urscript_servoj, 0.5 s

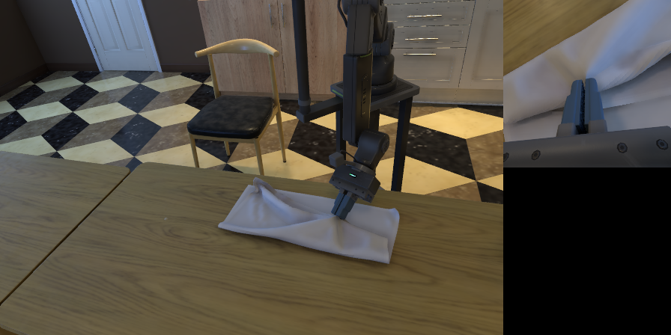R joints 46 51 129 -158 53 0, 302 -330 799, 29 -74 -61, -93 -37 0, 2. Camera 837 -701 1415, -77 25 -58, 40 90 -14
servoj([0.8080, 0.8872, 2.2534, -2.7557, 0.9164, -0.0032])
rq_move(250)

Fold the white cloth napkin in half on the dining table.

servoj([0.8051, 0.8835, 2.2803, -2.7586, 0.9379, 0.0075])
rq_move(185)
